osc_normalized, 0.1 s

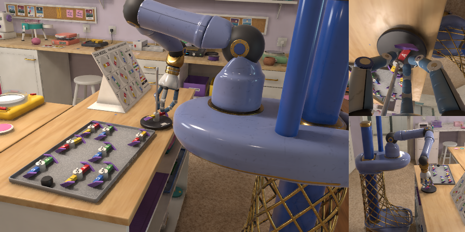R 344 -308 827, 15 23 -96, -84 55 0, 20, tips 0 -30 147, 10 6 147, -10 6 147. Base. Camera 83 822 1270, 17 -91 -38, -98 -20 4

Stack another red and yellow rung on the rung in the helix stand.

[0.052, -0.096, 0.047, 0.010, -0.006, 0.014, 0.72, 0.000, 0.000, 0.000, 0.000, 0.000, 0.000, 0.000, 0.000, 0.000, 0.000, 0.000, 0.000]
